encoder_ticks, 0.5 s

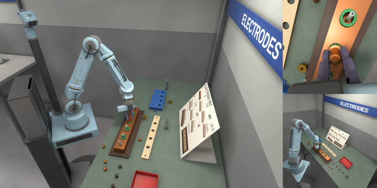R joints -9 24 -32 133 -38 27 96, 397 -190 945, -3 -42 -91, -100 8 0, 19. Torso joints 514. Base. Camera 129 -1042 1734, 31 77 -56, 92 -38 -1
1945,2319,1683,3556,1617,2351,3143,19,514,0,0,2048

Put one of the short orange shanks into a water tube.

1948,2321,1686,3552,1620,2353,3141,32,513,0,0,2048
